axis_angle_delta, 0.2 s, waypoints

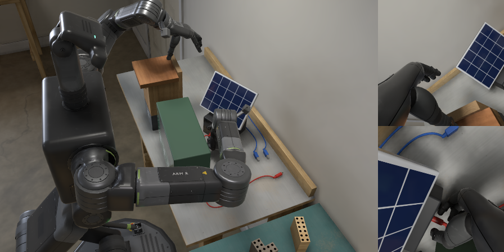R 445 133 50, -18 84 -52, 26 -46 -85, 16, tips 16 25 124, 17 69 125, 6 43 72, -10 41 62, -22 40 56. L 386 307 316, 6 9 -99, -99 -9 -7, 96, tips 15 12 123, 21 -106 124, 4 -106 125, -13 -107 122, -28 -104 102. Base. Camera 92 -760 1049, 20 68 -71, 96 -28 0

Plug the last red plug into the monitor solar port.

right position: 0.2 -1.6 0.9; rotation: 0.08 -0.14 -0.99 0.5; gripper: 1.7; thumb: 0.0 0.0 0.0; index: -0.1 0.0 0.0; middle: 0.0 0.0 0.1; ring: 0.0 0.0 0.1; little: 0.1 0.0 0.1
left position: -0.1 0.0 0.0
base: 0.1 0.0 0.0
